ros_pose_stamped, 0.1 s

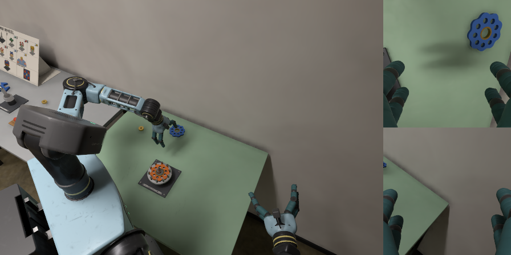R 517 -276 314, 66 72 -20, 72 -55 42, 112, tips 19 -66 131, 19 66 131, -19 66 131, -19 -66 131. L 461 275 125, 31 2 -95, 89 35 29, 99, tips 19 58 131, 19 -58 131, -19 -58 131, -19 57 131. Base. Camera 98 -367 997, 42 52 -75, 80 -60 3
right_pose: {position: {x: 0.5173, y: -0.2763, z: 0.3143}, orientation: {x: -0.623, y: -0.461, z: -0.620, w: 0.120}}
right_gripper: {position: 0.1117}
right_thumb: {thumb_x: 0.0186, thumb_y: -0.0659, thumb_z: 0.1311}
right_index: {index_x: 0.0186, index_y: 0.0658, index_z: 0.1312}
right_middle: {middle_x: -0.0186, middle_y: 0.0658, middle_z: 0.1312}
right_ring: {ring_x: -0.0186, ring_y: -0.0658, ring_z: 0.1312}
left_pose: {position: {x: 0.4607, y: 0.2752, z: 0.1245}, orientation: {x: 0.562, y: 0.812, z: 0.095, w: 0.123}}
left_gripper: {position: 0.0994}
left_thumb: {thumb_x: 0.0186, thumb_y: 0.0580, thumb_z: 0.1310}
left_index: {index_x: 0.0186, index_y: -0.0576, index_z: 0.1310}
left_middle: {middle_x: -0.0186, middle_y: -0.0579, middle_z: 0.1312}
left_ring: {ring_x: -0.0186, ring_y: 0.0575, ring_z: 0.1309}
base: {forward: 0.0000, left: 0.0000, turn_left: 0.000}

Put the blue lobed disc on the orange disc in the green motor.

right_pose: {position: {x: 0.5176, y: -0.2764, z: 0.3141}, orientation: {x: -0.623, y: -0.461, z: -0.621, w: 0.120}}
right_thumb: {thumb_x: 0.0186, thumb_y: -0.0658, thumb_z: 0.1312}
right_index: {index_x: 0.0186, index_y: 0.0657, index_z: 0.1312}
right_middle: {middle_x: -0.0186, middle_y: 0.0657, middle_z: 0.1312}
right_ring: {ring_x: -0.0186, ring_y: -0.0657, ring_z: 0.1312}
left_pose: {position: {x: 0.5062, y: 0.3118, z: 0.1026}, orientation: {x: 0.577, y: 0.810, z: 0.067, w: 0.082}}
left_thumb: {thumb_x: 0.0186, thumb_y: 0.0581, thumb_z: 0.1308}
left_index: {index_x: 0.0186, index_y: -0.0576, index_z: 0.1308}
left_middle: {middle_x: -0.0186, middle_y: -0.0574, middle_z: 0.1309}
